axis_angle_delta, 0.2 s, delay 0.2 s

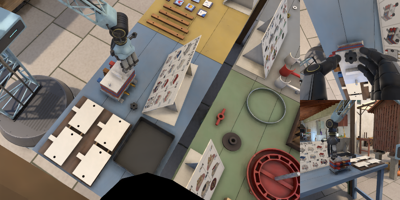R 694 315 154, 0 0 -100, 95 -32 0, 53, tips 0 -39 176, 30 36 178, 0 37 178, -30 36 177. Base. Camera 1105 -264 1222, -16 38 -91, 89 45 3

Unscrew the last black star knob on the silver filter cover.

position: 0.1 0.1 -0.8; rotation: -0.01 0.00 -1.00 46.7; gripper: 5.2; thumb: 0.0 0.0 0.0; index: 0.0 0.0 0.0; middle: 0.0 0.0 0.0; ring: 0.0 0.0 0.0
base: 0.0 0.0 0.0
